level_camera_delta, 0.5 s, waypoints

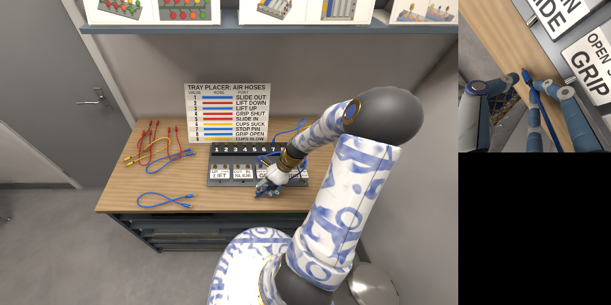R 150 691 373, -32 94 -13, 87 35 36, 19, tips 0 -36 147, 7 4 147, -8 4 147. Base. Head 0 50. Camera 734, 0 77 64, 100 0 0

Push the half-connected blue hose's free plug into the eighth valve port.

R504498503484501541499t500500500i499500500m501500500 B500500500
